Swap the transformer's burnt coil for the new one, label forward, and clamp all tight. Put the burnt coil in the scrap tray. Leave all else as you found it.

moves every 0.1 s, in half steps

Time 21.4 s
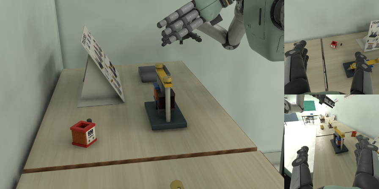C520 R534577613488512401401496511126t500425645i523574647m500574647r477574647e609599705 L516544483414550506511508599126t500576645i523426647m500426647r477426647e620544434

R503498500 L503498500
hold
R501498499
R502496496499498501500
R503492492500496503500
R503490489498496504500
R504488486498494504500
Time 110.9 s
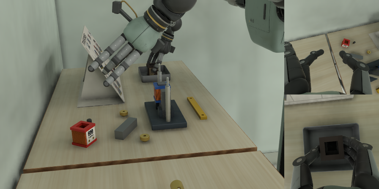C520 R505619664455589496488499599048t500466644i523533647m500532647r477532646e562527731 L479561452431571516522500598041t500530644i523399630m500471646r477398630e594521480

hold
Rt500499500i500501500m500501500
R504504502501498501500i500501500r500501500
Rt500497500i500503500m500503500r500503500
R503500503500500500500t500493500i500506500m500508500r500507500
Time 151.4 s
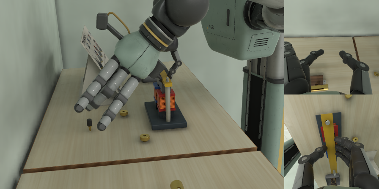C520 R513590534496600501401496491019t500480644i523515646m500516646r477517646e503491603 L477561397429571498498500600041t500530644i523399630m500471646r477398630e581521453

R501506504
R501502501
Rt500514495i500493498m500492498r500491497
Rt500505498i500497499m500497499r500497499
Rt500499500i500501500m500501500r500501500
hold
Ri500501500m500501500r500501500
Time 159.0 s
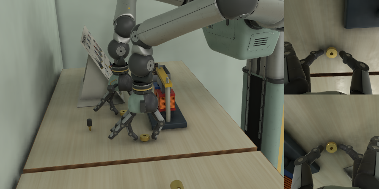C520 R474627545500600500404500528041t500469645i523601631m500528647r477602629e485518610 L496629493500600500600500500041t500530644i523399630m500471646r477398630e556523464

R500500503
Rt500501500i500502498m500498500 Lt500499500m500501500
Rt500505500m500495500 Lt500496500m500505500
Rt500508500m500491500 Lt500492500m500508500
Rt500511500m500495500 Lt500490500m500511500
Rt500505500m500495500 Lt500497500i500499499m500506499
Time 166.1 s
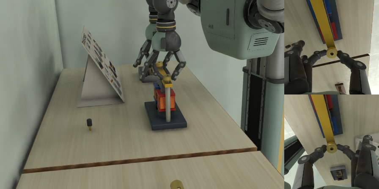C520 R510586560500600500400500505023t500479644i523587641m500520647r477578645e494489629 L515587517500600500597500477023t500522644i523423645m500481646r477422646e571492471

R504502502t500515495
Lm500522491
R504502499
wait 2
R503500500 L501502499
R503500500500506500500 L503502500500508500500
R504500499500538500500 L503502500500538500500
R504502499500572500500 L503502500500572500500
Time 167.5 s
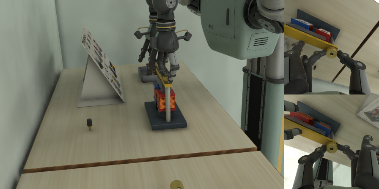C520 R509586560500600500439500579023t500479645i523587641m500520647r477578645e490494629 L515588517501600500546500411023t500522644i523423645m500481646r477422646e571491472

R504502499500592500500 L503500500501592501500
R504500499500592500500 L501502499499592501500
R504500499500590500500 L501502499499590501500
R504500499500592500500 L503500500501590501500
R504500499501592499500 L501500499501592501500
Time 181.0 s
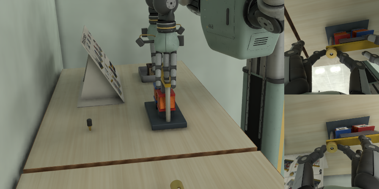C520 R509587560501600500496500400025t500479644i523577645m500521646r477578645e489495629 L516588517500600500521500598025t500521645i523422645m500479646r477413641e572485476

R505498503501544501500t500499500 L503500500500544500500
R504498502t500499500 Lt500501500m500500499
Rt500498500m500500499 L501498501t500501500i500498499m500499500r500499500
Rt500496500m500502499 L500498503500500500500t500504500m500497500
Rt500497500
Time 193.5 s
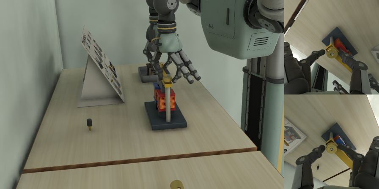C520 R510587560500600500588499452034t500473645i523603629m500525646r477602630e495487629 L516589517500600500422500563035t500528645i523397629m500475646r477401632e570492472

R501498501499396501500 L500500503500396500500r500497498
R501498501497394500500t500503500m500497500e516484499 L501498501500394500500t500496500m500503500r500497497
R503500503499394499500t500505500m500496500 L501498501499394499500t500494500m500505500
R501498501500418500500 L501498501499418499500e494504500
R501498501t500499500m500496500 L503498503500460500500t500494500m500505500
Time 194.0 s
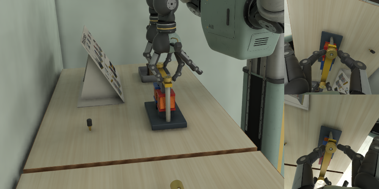C520 R510587560500600500587500549029t500475645i523603629m500522646r477603629e498483629 L516589517500600500405500468028t500524645i523397629m500478647r477398629e569494470

Rt500499500m500496501 L503498503500492500500t500497499m500504499
Rt500501500m500499500 L503498503500504500500t500492497i500502502m500513496r500504503
R503500503500526500500t500508498i500499501m500493497r500498502 L503498503500528500500t500486494i500506505m500521491r500506505
R500500503500566500500t500515495i500496504m500484493r500494505 L501498501500566500500t500484494i500508506m500523490r500506505
R500498503500594500500t500518494i500493506m500478491e486514502 L500498503500594500500t500483494i500507506m500523491r500506505e500490506
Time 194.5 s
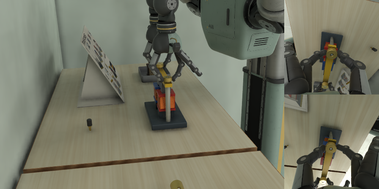C520 R510587560500600500595499531025t500477645i523601630m500519646r477601631e497485629 L516589517501600500401501487024t500522645i523402633m500481646r477402633e570494470

R503498503501602501500i500493506r500494505 L501498504501602501500i500506505r500506505
R503498503501604501500i500493505m500478491r500494505 L503498503501604501500i500507505m500523491r500507505
R503498503501604501500i500493505r500494505e486518502 L503498503500604503500i500506504r500507504e502488509
R503498503500604500500r500493505 L504498504499604501500r500507504
R503498503501602501500i500493504 L504498504499602501500i500504502r500507504
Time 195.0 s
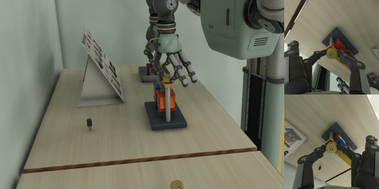C520 R510587560500600500585500447023t500478644i523592638m500519646r477593637e493489629 L515589517500600500426500567024t500522645i523411640m500481646r477411639e571491472

R501498504501604501500e489514499 L503498503500604500500i500505503r500507504e502488509
R503498503501606501500i500494503r500497502 L504498502501606501500i500505503r500507504
R504498504501604501500t500508497i500500501m500488496r500499500 L505498503501604501500t500491497i500501500m500512496r500501501
R504498504500604500500t500499500i500504498m500499500r500501499e489516499 L504498502500604500500t500499500i500497498m500500501r500496498e501488510
R503498503500580500500m500501500r500502499 L504498502500580500500t500501500m500499500r500495497
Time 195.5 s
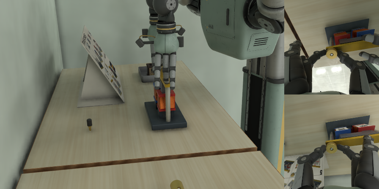C520 R510588560500600500504500400024t500478644i523587641m500520646r477587641e490493629 L515589517500600501514499599024t500522645i523416642m500480646r477418643e571487475

R504498504500540500500t500499500i500503498 L504498502500540500500
Rt500499500i500503498 Lt500501499m500500499
Rt500498500m500499499 Lm500500499
Rt500497500i500503498m500501499 Lt500504500m500497500
Ri500500499 Lt500504500m500497500
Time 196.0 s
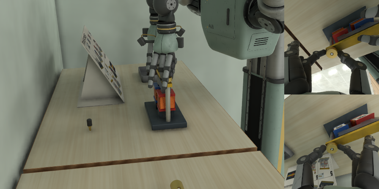C520 R510587560500600499477500403029t500476645i523590639m500523646r477590640e490494629 L516589517501600501540499592029t500525644i523412640m500478646r477414641e572487475

R501498501500492500500 L503498503500492500500t500503500i500499499r500499499
R501498501500454500500i500499500 L503498503500454500500t500501500i500492495r500492495
R501498501500412500500e510486499 L501498501500412500500i500489492m500499500r500489493
R501498501500394500500i500503498m500501500r500502498 L501498501499394499500i500489492r500489493
R503498503499392499500i500504498r500504497e513482499 L501498501499390499500r500491493e493508495
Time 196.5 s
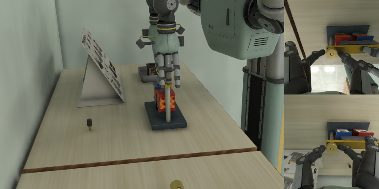C520 R510587560500600500531500405032t500474645i523589639m500524646r477590640e492492629 L516589517501600501487499599034t500527645i523404635m500475646r477404635e571489473

R503500503497390500500t500499500i500508494m500501501r500508494 L501498501499388499500r500494495
R500500503497388500500i500509494m500501501r500508494 L501498501500388500500i500496496
R501498501499388499500i500508494e514482498 L500498503500390500500r500496496e493512493
R501498501499390499500i500506495r500504497 L501500501499390499500i500497497
R501498501497390500500r500504497 L503498503499390499500
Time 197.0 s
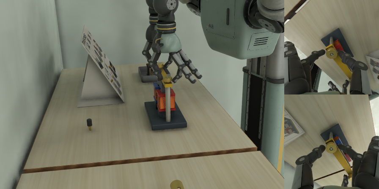C520 R510587560501600500595499468034t500473645i523601631m500525647r477595636e495487629 L516589517500600501413500549035t500527645i523401632m500475646r477400632e570492471

R503500503497388500500i500502498e517482498 L503498503499388499500e495512494
R503498503499388501500r500504496 L501498501500388500500
R501498501499388501500r500504496 L501498501500388500500i500496496e496510496
R501498501499392499500 L501500501499392499500
R500498503499390499500e516484497 L500500503500390497500
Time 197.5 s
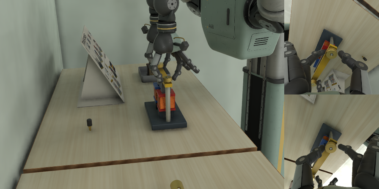C520 R510587560500600500576500565034t500473645i523601631m500525647r477597634e499482629 L516589517500600500414500450035t500527645i523400632m500475646r477401632e569495470

R500500503499388499500 L501498504501388499500
R501498501497388500500t500501500i500502498m500498500r500506495 L503498503500388500500t500499500i500497498m500501500r500497497e503492506
R504498502497390500500t500504500m500495500 L504498502499390499500t500496500m500504500e502484511
R503498503499396501500 L503496503499396499500
R501500504500434500500t500504500m500495500 L503498503500434500500t500496500m500504500
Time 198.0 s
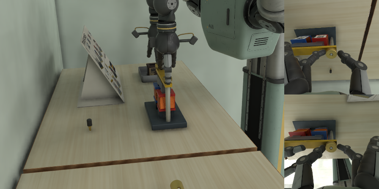C520 R510587560500600500474500597029t500476645i523600631m500522647r477602630e504478628 L516589517500600500508500400030t500525645i523398630m500478646r477401633e569495470

Rt500504500m500495500 L500500500t500496500m500504500
R501498501t500512496i500501499m500482493r500499501 Lt500496500m500499500
R501498501500510500500t500524489i500498501m500464480r500496504e501498499 L501500501500510500500t500499500
R501498501500544500500t500534482i500495504m500453467r500492506e494504500 L503500503500542500500t500489496i500502502m500520493r500497498
R501498501500578500500i500494505r500492506 L503498503500578500500t500476489i500506505m500539480r500501500
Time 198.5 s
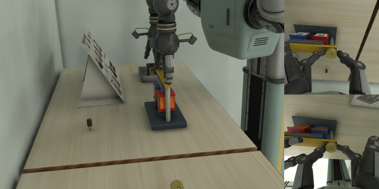C520 R510588560501600500478500597022t500478644i523596635m500518646r477599632e504478628 L516589517500600501505501400025t500522645i523398629m500479646r477401633e569495469

R501498501501594501500t500533482i500495503m500453468r500494505 L500498503500596500500t500467482m500549468r500504503e501486510
R500498503501596501500i500497502r500493504 L501498501499596501500i500506505r500506505
R501496504501598501500i500498502r500493504e484514503 L501496501500598503500t500467482i500506505r500506505
R501498504501596501500i500494503r500493504 L503496503501596501500i500506505r500507505
R501498504501596501500i500496503r500493504 L503498503500594500500i500507505e500488508
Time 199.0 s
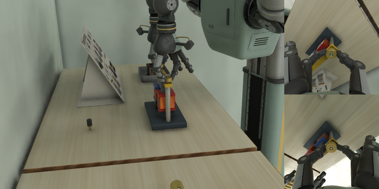C520 R510588560500600500562500579022t500479644i523590639m500518646r477588640e500482628 L516589517501600501425501434022t500520644i523406637m500481646r477408638e570493471

R501496504501590501500i500499501r500493504 L503498503499590501500r500504503
R501496507500556500500r500493504 L503496503499556501500r500505503
R501498507500520500500r500494503 L503496503500520500500i500502501r500504502
Li500503502r500501501
Li500503502r500502501
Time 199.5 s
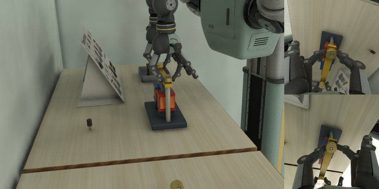C520 R510588560501600500589500545022t500479644i523587641m500518646r477579645e497484629 L516589517501600501404501472022t500520644i523412641m500481646r477414642e570491472

R503496506500502500500 L503498503499502501500
R503496506500514500500 L503498503499514501500i500501500r500501500
R503498506500528500500e500500500 L503496503499528501500r500501500
R503498506501536501500 L503496503500536500500r500502501
R503496506501536501500 L503498503500536500500i500503501r500504502
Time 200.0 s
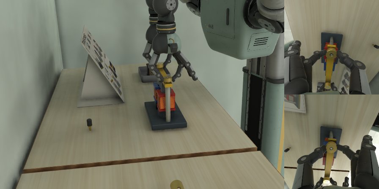C520 R510588560500600500596500528022t500479644i523587641m500518646r477578645e497484629 L515589517501600500401501489022t500520644i523415642m500481646r477416642e570491472

R503496506500536500500 L503498503500536500500i500505502r500504502
R501498507500536500500 L503496503500536503500e503492506
R504498507501536501500 L503496503500536503500i500505502r500502501
R504496507501536501500 L503496503500538500500
R504496507501534499500 L503498503500536500500
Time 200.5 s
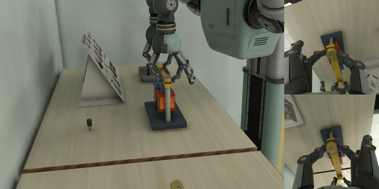C520 R510588560500600500600500498022t500479644i523587641m500518646r477578645e495486629 L515589517500600501402500520022t500520644i523421644m500481646r477420644e571489473

R504496507501536499500 L504498504499536501500
R504496507501536501500 L505496503500538503500
R504498507501536501500 L504496502500538500500
R504496507500536500500e499502501 L504498502500538500500
R504496507500536500500 L504498504500536500500
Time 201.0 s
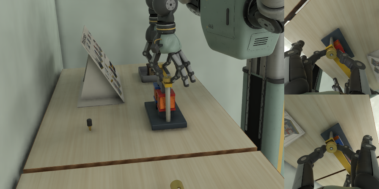C520 R509588560501600500592499462022t500479644i523587641m500518646r477578645e494488629 L515589517501600500416500554022t500520644i523422645m500481646r477421645e571488474

R503498503500496500500 L503498503500496500500
hold
hold
hold
hold
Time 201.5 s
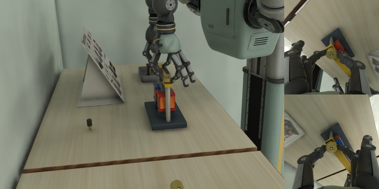C520 R509588560501600499593499463022t500479644i523587641m500518646r477578645e494488629 L515589517501600500415501552022t500520644i523422645m500481646r477421645e571489474

R504498504500510500500 L503498503500506500500
R504498504500522500500 L503498503500510500500
R503498503501528501500 L503498503500512500500
R503498503501530501500 L503498503499514501500
R504498504500530500500 L503498503500514503500
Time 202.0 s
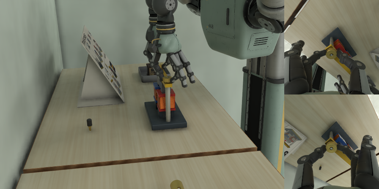C520 R509588560500600500583499444022t500479644i523587641m500518646r477578645e493489629 L515589517501600500420501560022t500520644i523422645m500481646r477421645e570489474

R504498504500528500500 L503498503501514501500
R503498503500522500500 L503498503500510500500
R504498504500514500500 L503498503500508500500
R504498504500512500500 L503498503500508500500
R504498504501512501500
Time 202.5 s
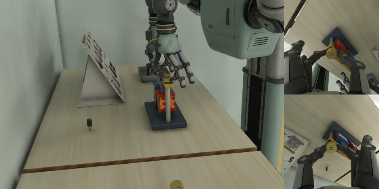C520 R509588560501600499574499433022t500479644i523587641m500518646r477578645e492490629 L515589517501600500424501565022t500520644i523422645m500481646r477421645e570489474

R505498503501512501500 L503498503500506500500
R504498504500510500500 L503498503500508500500
hold
hold
R503498503500500500500
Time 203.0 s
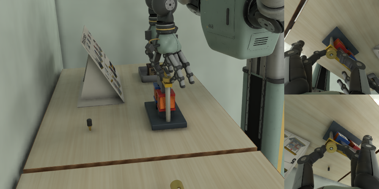C520 R509588560500600499570499429022t500479644i523587641m500518646r477578645e492491629 L515589517502600500425501567022t500520644i523422645m500481646r477421645e570488474

hold
hold
hold
R503498503500500500500
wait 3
Rt500531484m500454470 Lt500469484m500545471r500501500
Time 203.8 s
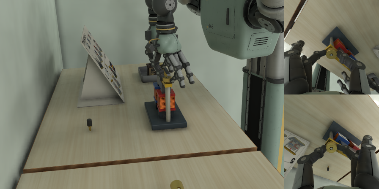C520 R509588560501600499571499430022t500479644i523587641m500518646r477578645e492491629 L515589517501600500425501566022t500520644i523422645m500481646r477421645e570488474

R503498503500506500500t500516494i500501500m500475489 L503498503500504503500t500484494m500525490
R504498504501508501500t500499500m500499500 Lt500501500m500501500r500499500
Rm500500501 L503498503500504500500m500500501r500499500
R503498503m500500499 L503498503500502500500m500500499
R501492501500500500500t500500499i500499501m500500499 L501492501t500500499m500500499
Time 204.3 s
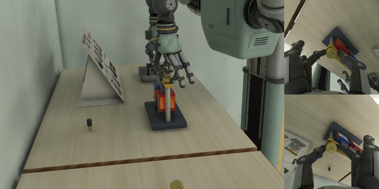C520 R509588560500600500569500427027t500476644i523587641m500521646r477578645e492491629 L515589517501600500426500567027t500523644i523422645m500478646r477420645e571488474

R501482501t500499499i500500501m500501499 L501484501t500501499m500499499
R504468504t500495500i500501499m500505500r500503499 L504470502t500505500i500497499m500495500r500497499
R505456509t500496500i500505496m500504500r500509495 L508458500t500503500i500491495m500497500r500492495
R512446522t500494501i500509494m500506500r500513493 L520448501t500506501i500488493m500495501r500489493
R516440536t500492501m500508500r500514492 L530442500t500508501i500486492m500493501r500489493
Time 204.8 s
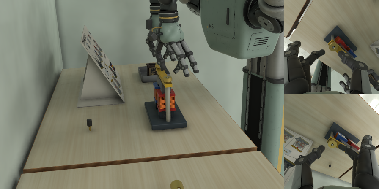C520 R510579562500600500569499427035t500472644i523588641m500525646r477586641e494487633 L517581517500600500426500568034t500526644i523415641m500475646r477414641e576485474

R523440552t500489501i500514489m500510500r500514490 L545438500t500511501i500489493m500490501r500487491
R529440563t500487501i500509492m500512501r500510492e523472568 L558438499t500512500i500491494m500488500r500489491e563478495
R532442568i500507494m500510500r500504496 L565440498t500510500i500491493m500490500r500491493
R533442570t500494500i500507494m500506500r500503498 L570440497t500507500
R530450564i500506495m500503500e530482567 L562448498
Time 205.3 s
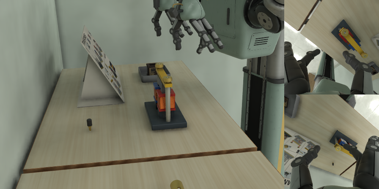C520 R519561580500600499569499427063t500459645i523599632m500540646r477597634e500480652 L534563516500600500426500568062t500540645i523399630m500460647r477398629e594481472

R525456555i500504496r500504497e543474563 L551454497
R518468541i500502498r500505495e536480546 L536468498i500499499
R511480525 L524480500
R505492512
R501496504r500502498 L503496500
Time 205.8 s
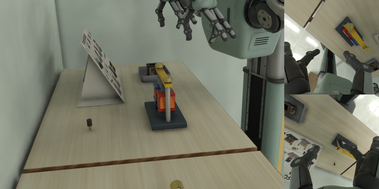C520 R522555587501600499569499428065t500458645i523602630m500540647r477599633e507476663 L541557515500600501426500568064t500542645i523398629m500460647r477398629e603481471

hold
Rr500502498
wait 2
Rr500502498
hold
Rr500503497
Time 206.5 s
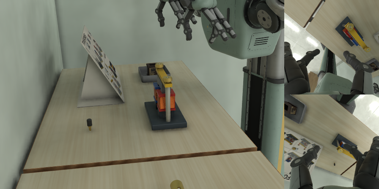C520 R522555587501600500569499428065t500458645i523602630m500540647r477596635e507476663 L541556515501600500426500568064t500542645i523398629m500460647r477398629e603481471

hold
Rr500505496
hold
hold
Rr500504496
Rr500504497
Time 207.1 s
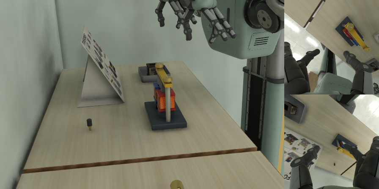C520 R522555587501600500569499428065t500458645i523602630m500540647r477599632e507476663 L541556515501600500426500568064t500542645i523398629m500460647r477398629e603481471

hold
hold
hold
hold
hold
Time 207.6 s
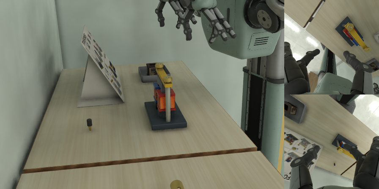C520 R522555587501600500569499428065t500458645i523602630m500540647r477601630e507476663 L541556515501600500426500568064t500542645i523398629m500460647r477398629e603481471

done
